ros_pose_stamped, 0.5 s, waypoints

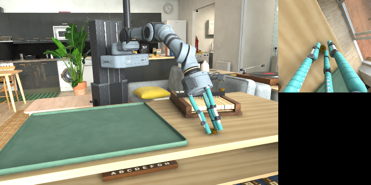R 842 -247 23, 52 -15 -84, 81 -23 54, 32. Base. Camera 1149 -894 303, -71 68 -21, 70 72 -4
pose: {position: {x: 0.8420, y: -0.2466, z: 0.0226}, orientation: {x: 0.767, y: 0.577, z: 0.168, w: 0.225}}
gripper: {position: 0.0316}
base: {forward: 0.0000, left: 0.0000, turn_left: 0.000}

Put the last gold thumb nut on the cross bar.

pose: {position: {x: 0.7223, y: -0.1814, z: 0.0967}, orientation: {x: 0.572, y: 0.771, z: 0.222, w: 0.173}}
gripper: {position: 0.0249}
